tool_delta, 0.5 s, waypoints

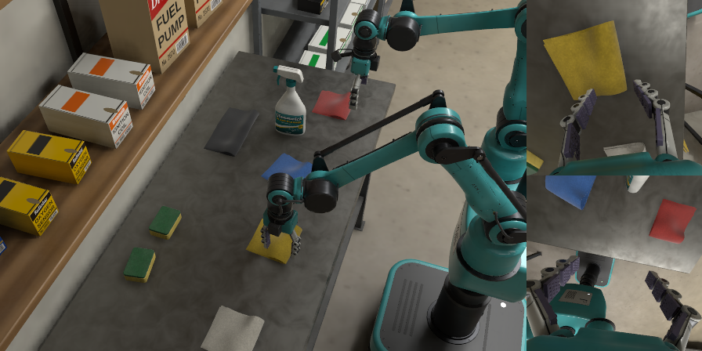R 268 1162 1355, 0 100 0, 35 0 94, 116. L 19 1351 923, 0 100 -1, 90 0 -43, 72. Camera 1399, -2 75 66, 100 2 0

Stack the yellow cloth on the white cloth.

R500500500 L501500528500500501500
